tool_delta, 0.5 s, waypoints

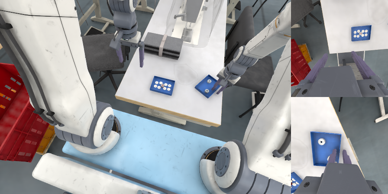R 373 622 373, 0 100 0, 66 0 -75, 20. L -60 441 403, 0 100 0, 96 0 -29, 80. Camera 642, 0 88 47, 100 0 0

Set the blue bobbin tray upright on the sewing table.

R500501501500500500480 L500500500
